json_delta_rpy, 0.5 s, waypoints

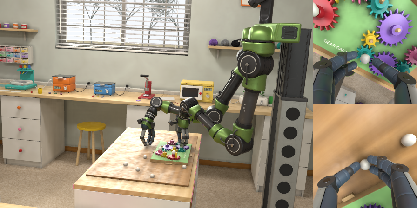R 620 -158 789, 0 0 -100, -50 -87 0, 14, tips 0 -17 146, 12 13 147, -12 15 147. L 408 -65 841, 0 0 -100, 46 -89 0, 28, tips 0 23 146, 12 -23 146, -12 -22 146. Base. Camera 255 1837 1434, 16 -97 -20, -98 -17 4

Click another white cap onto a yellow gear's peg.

{"right": {"position": {"x": -90.4, "y": -5.2, "z": 50.0}, "grip": 0.00, "thumb": {"thumb_x": 0.0, "thumb_y": 17.6, "thumb_z": -8.3}, "index": {"index_x": 0.0, "index_y": -12.1, "index_z": -6.2}, "middle": {"middle_x": 0.0, "middle_y": -12.1, "middle_z": -5.3}}, "left": {"position": {"x": 32.6, "y": 107.0, "z": 10.0}, "rotation": {"roll": 0.0, "pitch": 0.0, "yaw": 0.3}, "grip": 0.23, "thumb": {"thumb_x": 0.0, "thumb_y": 0.6, "thumb_z": 0.0}, "index": {"index_x": 0.0, "index_y": 0.3, "index_z": 0.0}, "middle": {"middle_x": 0.0, "middle_y": -0.5, "middle_z": 0.0}}, "base": {"forward": 0.2, "left": -0.2, "turn_left": 0.0}}
